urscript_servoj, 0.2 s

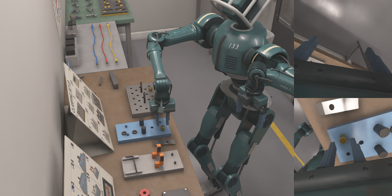R joints 92 4 -103 73 -83 79 0, 484 38 68, -1 0 -100, 93 -36 -1, 34. L joints 110 92 -83 134 109 -109 46, 269 351 226, 0 0 -100, 0 100 0, 110. Torso joints 429. Base. Camera 1127 1121 1108, -38 -72 -58, -87 48 -3
servoj([1.6134, 0.0618, -1.7925, 1.2777, -1.4573, 1.3790, 0.0004]) # right
rq_move(177) # right
servoj([1.9154, 1.6020, -1.4521, 2.3447, 1.8986, -1.9041, 0.7976]) # left
rq_move(0) # left
set_torso([0.429])
set_base([0.000, 0.000, 0.0000])

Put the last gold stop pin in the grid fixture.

servoj([1.6105, 0.0637, -1.7946, 1.2796, -1.4638, 1.3713, 0.0011]) # right
